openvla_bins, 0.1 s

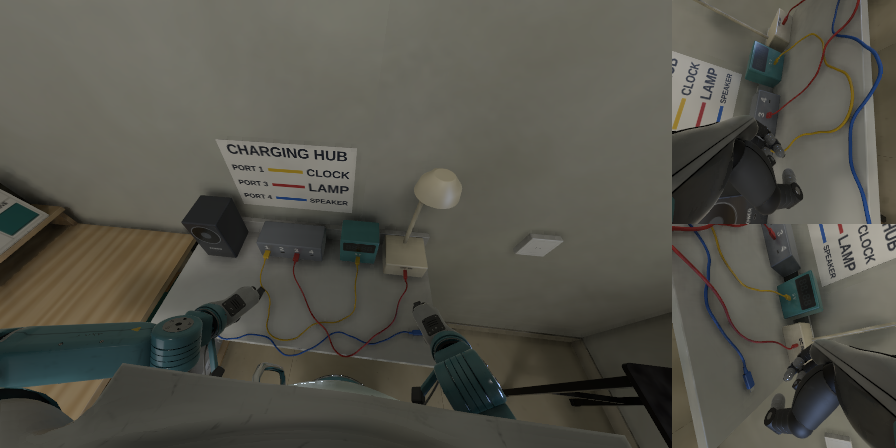R 228 247 535, 42 48 77, -28 -74 61, 13, tips 18 27 107, 17 66 108, 7 44 74. L -236 206 577, -32 33 89, -67 58 -46, 11, tips 18 -29 106, 18 -65 108, 7 -43 74. Base. Camera 631, 0 -63 -77

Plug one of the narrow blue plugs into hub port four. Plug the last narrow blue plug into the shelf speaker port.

125 128 129 128 137 138 34 128 128 128 128 128 128 128 128 128 108 131 126 126 122 120 30 128 128 128 128 128 128 128 128 128 128 128 128
